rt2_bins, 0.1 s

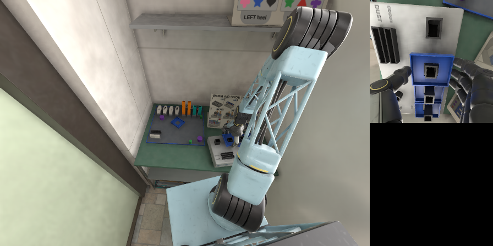R 466 -264 118, 2 0 -100, 100 -9 2, 95, tips 0 -60 176, 30 58 178, 0 58 178, -30 58 178. Base. Camera 15 186 952, 62 -14 -77, -22 -98 0

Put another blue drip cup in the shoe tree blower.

0 128 128 126 128 128 128 121 128 128 128 128 128 128 128 128 128 128 128 128 128 128 128
